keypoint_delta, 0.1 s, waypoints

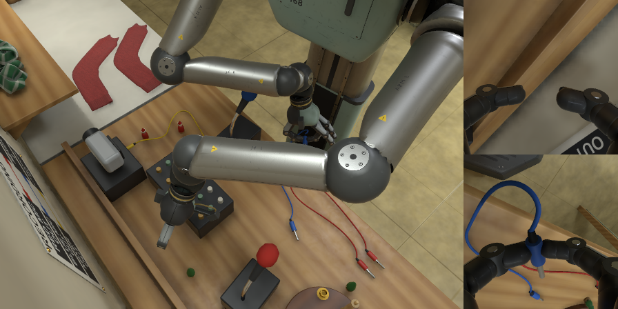R 222 913 625, 23 95 -21, 95 -27 -17, 6, tips 0 -17 128, 23 80 144, 0 7 132, -23 83 143. L -163 844 305, -32 90 -29, -20 -36 -91, 25, tips 0 23 129, 23 -102 130, 0 -21 130, -23 -101 131. Base. Camera 1004, -1 85 53, 100 1 0

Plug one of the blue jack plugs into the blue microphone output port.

R484505539509496495495498491t500516491i500497501m500473479r500494502 L501500499498500502499500502t500500500i500499499m500500500r500497497 B499500500
